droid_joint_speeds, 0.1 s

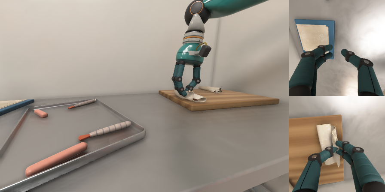R joints 129 85 -103 106 110 -73 -40, 503 -274 896, 1 10 -99, 12 99 10, 0, tips 0 -7 147, 12 5 148, -12 3 147. L joints 112 93 -75 114 96 -81 47, 507 312 935, 21 0 -98, -98 1 -21, 21, tips 0 20 145, 12 -19 147, -12 -18 147. Torso joints 382. Base. Head -18 12. Camera 184 -29 959, 93 -30 -21, -31 -95 0

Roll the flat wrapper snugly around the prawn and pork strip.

[0.01, 0.02, 0.01, -0.01, 0.01, -0.03, -0.02, 1.00, 0.000, 0.000, 0.000, 0.000, 0.000, 0.000, 0.000, 0.000, 0.000, 0.00, 0.00, 0.00, 0.00, 0.00, 0.00, 0.00, 0.83, 0.000, 0.000, 0.000, 0.000, 0.000, 0.000, 0.000, 0.000, 0.000, 0.000, 0.000, 0.000, 0.00, 0.00, 0.00]
